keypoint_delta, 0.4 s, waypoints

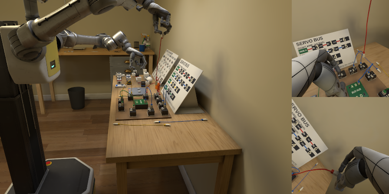R 85 59 1085, 7 93 -37, 98 -1 17, 0, tips 18 42 120, 19 64 124, 7 49 68, -11 47 60. L -48 285 1271, 4 91 -41, -99 -1 -11, 15, tips 16 -28 122, 18 -73 124, 6 -47 80, -11 -44 71. Base. Camera 1285, 0 35 94, 100 -1 0

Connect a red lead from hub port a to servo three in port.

R435500532496499501496500500t508515494i503480487m500499500r500499500 L500504478507501500498501499t500500500i500500499m500500500r500500500 B500500500
